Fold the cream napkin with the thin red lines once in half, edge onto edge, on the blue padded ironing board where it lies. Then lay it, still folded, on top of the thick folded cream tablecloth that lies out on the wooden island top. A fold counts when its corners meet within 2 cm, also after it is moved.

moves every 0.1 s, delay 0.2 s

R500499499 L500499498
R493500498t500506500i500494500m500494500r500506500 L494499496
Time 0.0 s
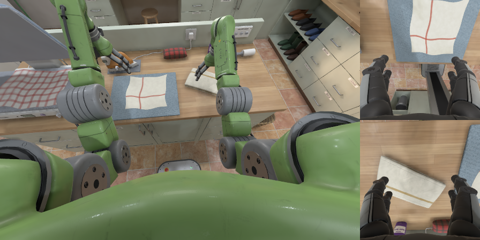C565 R544631385500600500400500492126t518426647i518574647m482574647r482426647e546584309 L421601367500600500600500508126t518574647i518426647m482426647r482574647e437566296

R483501497t500512500i500489500m500489500r500511500 L484499492
R469502495t500511500i500489500m500489500r500511500 L471500486
R456503494500501500500t500509499i500490499m500490499r500511499 L459500480
R449504494t500506500i500489500m500489500r500511500 L452499477
R448504494t500505500i500489500m500489500r500511500 L451499477
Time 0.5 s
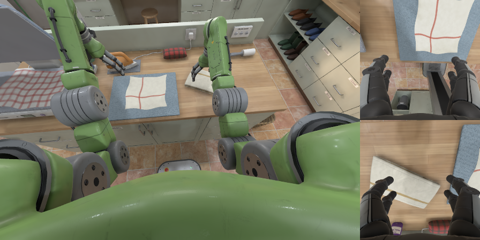C565 R536632384500600500400500492111t518437647i518563647m482563647r482436647e542585309 L414601364500600500600500508126t518574647i518426647m482426647r482574647e434566294

R450505494501501500500t500506500i500488500m500488500r500512500 L452499477
R451506495t500507500i500490500m500490500r500510500 L454499475
R451507494500501501500t500508500i500496500m500496500r500504500 L456499473
R451507494t500508500i500497500m500497500r500503500e476499505 L458499472
R451509494t500499500i500494500m500494500r500506500e476498505 L459499470e489501497
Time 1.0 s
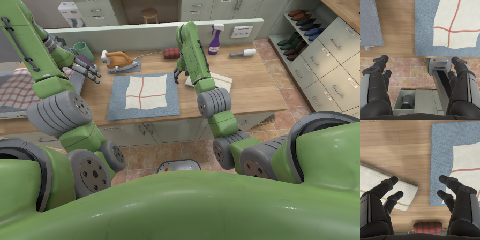C565 R509635382501600500400501494084t518447647i518547647m482547647r482453647e531588309 L388601353501600500600499508126t518574647i518426647m482426647r482574647e424566289

R451510494501501501500t500510500i500477497m500477497r500523497 L459499467
R452511495t500502500i500499500m500499500r500500499 L460499466
R452512495t500508500i500496500m500496500r500504500 L461498466
R457511495500501501500t500499500i500511501m500511501r500488501 L466499468
R464509496i500507500m500507500 L472499473
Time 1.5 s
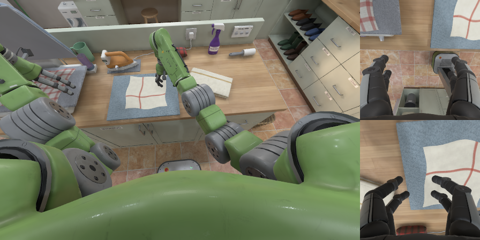C565 R479641380501600500400501495062t518457647i518535646m482535646r482465646e517587312 L362601335500600500600500508126t518574647i518426647m482426647r482574647e413565283

R473507497 L479499479
R481506497 L485498484
R489503498r500499500 L492498490
L498498496
L501499498
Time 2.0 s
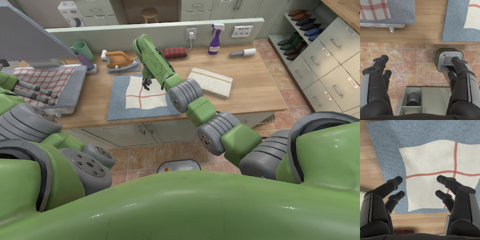C565 R462646379501600499400501496071t518456647i518543647m482543647r482456647e506584315 L348601323500600500600500508126t518574647i518426647m482426647r482574647e406565279

hold
R502499498
hold
hold
L503498498
hold
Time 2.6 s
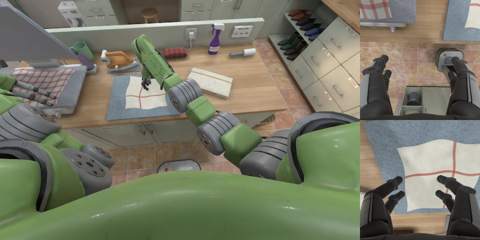C565 R461645379500600500400500496071t518456647i518543646m482543647r482456647e505584315 L348601323500600500600500508126t518574647i518426647m482426647r482574647e405565279

hold
hold
hold
R500508497
R498519496
R497529494e496506498
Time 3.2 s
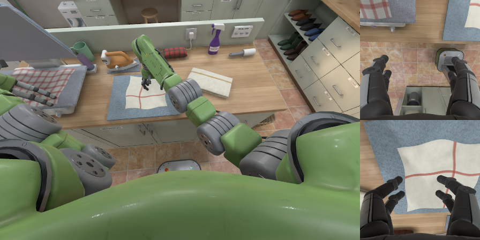C565 R461645379500600500400500496071t518456647i518543646m482543646r482456647e505584315 L348601323500600500600500508126t518574647i518426647m482426647r482574647e406565278

R496535494
R497534494
R498528496
R500521498
R501515498
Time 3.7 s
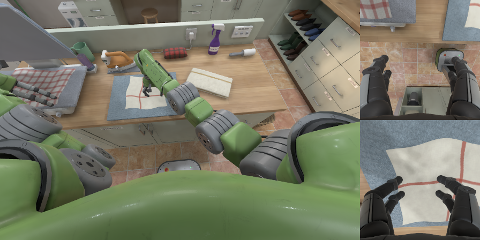C565 R459662377500600499400500496071t518456647i518543646m482543646r482456647e504588315 L348601323500600500600500508126t518574647i518426647m482426647r482574647e406565278

R502507498
hold
hold
R502502498500501500500m500501500
Ri500501500
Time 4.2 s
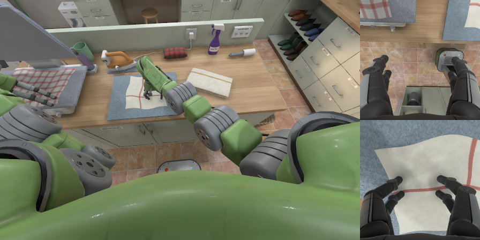C565 R458668377500600500400500496071t518456647i518544646m482543646r482456646e503588316 L348601323500600500600500508126t518574647i518426647m482426647r482574647e406565279

L501499499
R504502497r500501501
R510502493500499500500
R518502489i500501501
R527502482499499500500
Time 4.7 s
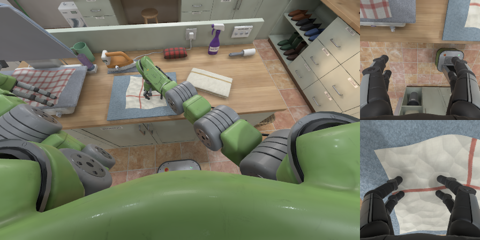C565 R458668377500600501400500497071t518456647i518544646m482544646r482456646e503588316 L348601323500600500600500508126t518574647i518426647m482426647r482574647e406565279

R535502477499499500500
R538502475499499500500i500497500r500496500
R537502476499498500500r500495500
R530502481i500497500r500494500
R521502486
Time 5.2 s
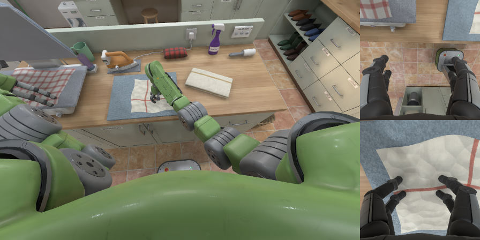C565 R470668370500600501400500495074t518456647i518547647m482544646r482460647e515605303 L348601323500600500600500508126t518574647i518426647m482426647r482574647e406565278

R512501492499500499500i500499500r500494500
hold
Rr500495500
Ri500498500
R503501498r500497500
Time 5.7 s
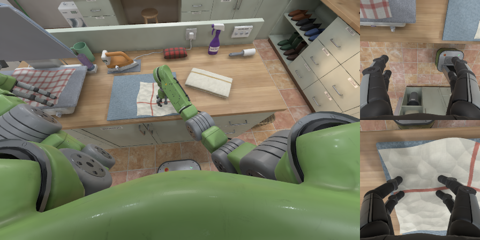C565 R480668363500600501400500493073t518456647i518545647m482544646r482456647e521610297 L348601323500600500600500508126t518574647i518426647m482426647r482574647e405565279

R505501496i500498500
R509501493500499500500
R513501490i500498500r500498501
R515501488499498500500i500498500
R514501489i500498500r500499501
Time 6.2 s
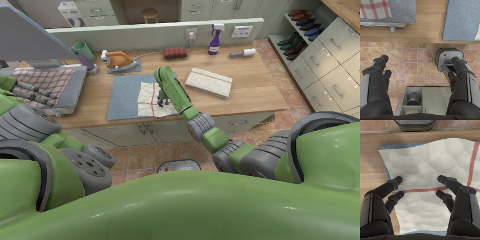C565 R481668362500600501400500492072t518456647i518545646m482544646r482455646e522611295 L348601323500600500600500508126t518574647i518426647m482426647r482574647e406565279

R511501491
R506499494i500501500r500498500
R503496497
R502486499500500500500
R502477499r500501500
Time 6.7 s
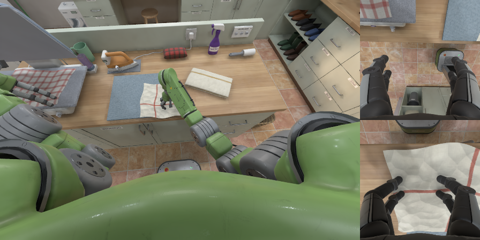C565 R486668358500600500400500490071t518456647i518543646m482544646r482455647e526613291 L348601323500600500600500508126t518574647i518426647m482426647r482574647e405565279

R501477498
R501483498
R501490499
hold
hold
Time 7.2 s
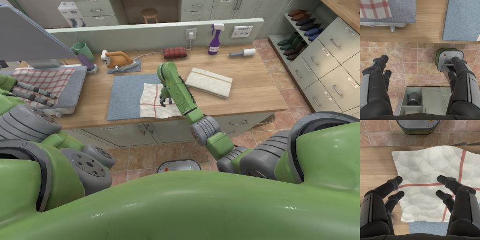C565 R487659357500600500400500490071t518456647i518544646m482544646r482455647e526610291 L348601323500600500600500508126t518574647i518426647m482426647r482574647e405565279

hold
hold
hold
R502499498
hold
R502499499
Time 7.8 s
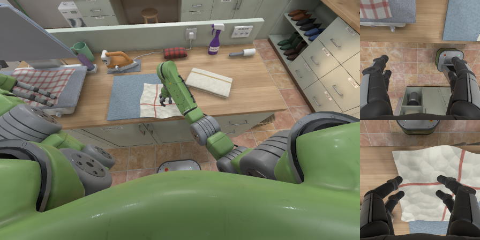C565 R487658357500600500400500490071t518456647i518544646m482544646r482455647e525610292 L348601323500600500600500508126t518574647i518426647m482426647r482574647e405565279

hold
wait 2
R492500497
R482501496
R471502495500501500500
R463502495500502500500
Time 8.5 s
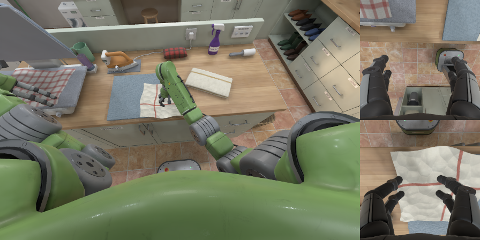C565 R484658357500600500400500490071t518456647i518544646m482544646r482455647e525610292 L348601323500600500600500508126t518574647i518426647m482426647r482574647e405565279

R460502494
R460503493500501501500e477490507
R460504493500502501500
R462504494
R472510495501501501500
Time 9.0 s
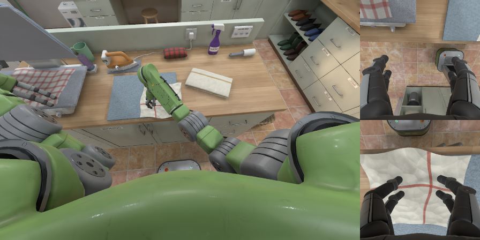C565 R463661354501600499400501493071t518456647i518544646m482544646r482455647e514607295 L348601323500600500600500508126t518574647i518426647m482426647r482574647e406566279

R482516496
R492516498
R499513499
R502508498
R502502498500499500500
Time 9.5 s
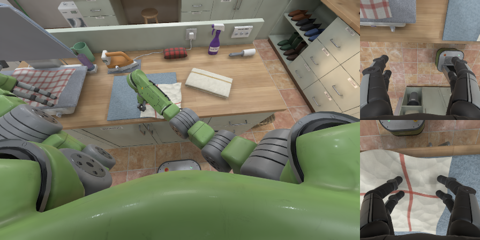C565 R452668353500600500400500495072t518456647i518544646m482544646r482455647e506604297 L348601323500600500600500508126t518574647i518426647m482426647r482574647e406566279

R502501495500498500500r500501500
R502501493500497500500
R503501493500497500500
R503501493500497500500
hold
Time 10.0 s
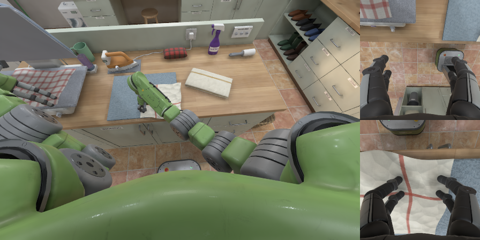C565 R452669352500600500400500491072t518456647i518544646m482544646r482456647e506606296 L348601323500600500600500508126t518574647i518426647m482426647r482574647e406566279

hold
R502499498
R502495498
R502485499
R501476499
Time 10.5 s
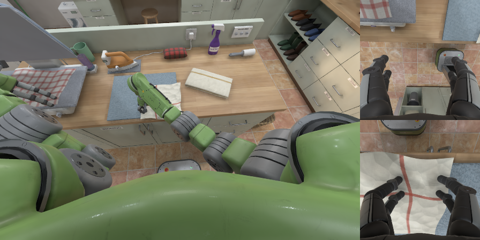C565 R452668351500600500401500489072t518456647i518544646m482544646r482456647e507607295 L348601323500600500600500508126t518574647i518426647m482426647r482574647e406566279

R502477499
R502481499
R501489499
hold
R501499499
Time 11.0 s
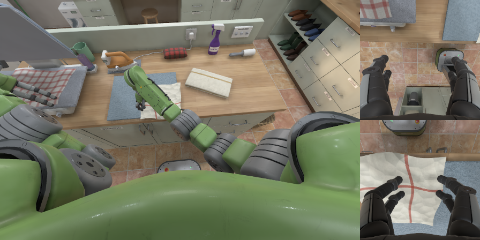C565 R452658351500600501401500489072t518456647i518544646m482544646r482456647e506604295 L348601323500600500600500508126t518574647i518426647m482426647r482574647e406566279

hold
R503499499t500502500i500497500m500497500r500503500
R509500499500500501500t500508500i500491500m500491500r500508500
R516501500500500502500t500512500i500488500m500488500r500512500
R525502500499501503500t500512500i500488500m500488500r500512500
R532503500499501504500r500508500
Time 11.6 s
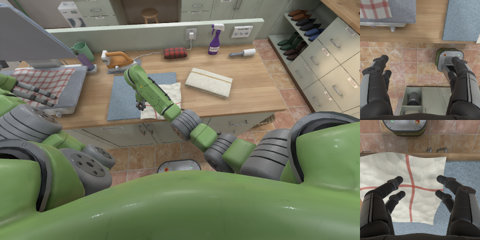C565 R453658351500600500401500489067t518459647i518541646m482541646r482459647e508604295 L348601323500600500600500508126t518574647i518426647m482426647r482574647e406566279

R534503501500501505500t500509498i500488498m500488498r500512498
R534503501500501505500t500502500i500498500m500498500r500502500
R535504501499501504500t500502500i500497500m500498500r500503500
R535504501499501503500t500512497i500484496m500484496r500516495
R534504501499500504500t500501500i500499500m500499500r500501500
